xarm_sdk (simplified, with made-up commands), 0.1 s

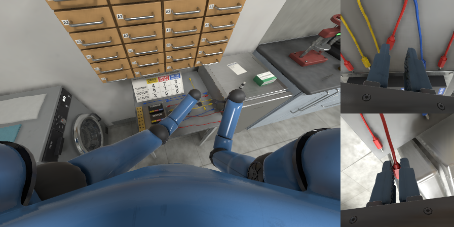R 487 -400 123, 18 -20 -96, 97 -10 20, 12. L 523 -106 56, 2 26 -97, -100 7 0, 24. Base. Camera 97 -3 794, 50 -2 -86, -4 -100 0
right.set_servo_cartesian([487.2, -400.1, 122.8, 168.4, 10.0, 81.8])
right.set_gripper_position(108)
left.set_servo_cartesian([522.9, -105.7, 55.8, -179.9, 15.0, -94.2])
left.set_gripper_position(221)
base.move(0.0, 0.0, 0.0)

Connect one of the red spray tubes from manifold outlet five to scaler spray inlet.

right.set_gripper_position(1)
left.set_servo_cartesian([525.1, -103.9, 51.5, -179.9, 15.0, -95.7])
base.move(0.0, 0.2, 0.0)
